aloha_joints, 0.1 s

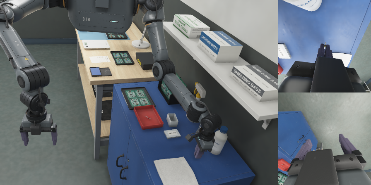R joints 88 27 -113 70 -67 6 135, 575 -223 168, 0 0 -100, 0 -100 0, 94. L joints 31 11 20 53 14 -85 54, 557 471 45, 0 0 -100, 100 1 0, 7. Torso joints 642. Base. Camera 1258 -21 900, -80 18 -57, 13 98 13
[0.538, 0.189, 0.344, 0.920, 0.241, -1.483, 0.947, 0.07, 1.533, 0.463, -1.965, 1.221, -1.172, 0.105, 2.358, 1.00, 0.642, 0.000, 0.000, 0.000]

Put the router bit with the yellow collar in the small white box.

[0.532, 0.188, 0.344, 0.935, 0.243, -1.492, 0.946, 0.00, 1.532, 0.463, -1.965, 1.222, -1.172, 0.105, 2.358, 1.00, 0.642, 0.000, 0.000, 0.000]
